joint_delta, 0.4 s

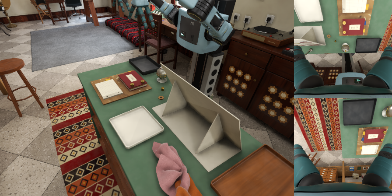R joints 137 44 -107 74 -62 115 121, 470 -288 387, 0 0 -100, 0 100 0, 112, tips 19 -94 113, 19 94 114, -19 94 114, -19 -94 114. L joints 125 11 -92 50 -65 115 -46, 511 92 390, 0 0 -100, 0 -100 0, 112, tips 19 95 113, 19 -94 113, -19 -94 113, -19 94 113. Torso joints 624. Base. Camera 890 887 621, -36 -70 -62, -89 46 0

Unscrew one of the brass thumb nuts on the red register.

R484505481589504407440500t500514509i500487508m500487508r500513508 L480574456642522421319500t500486509i500513509m500513509r500487509 B500500500
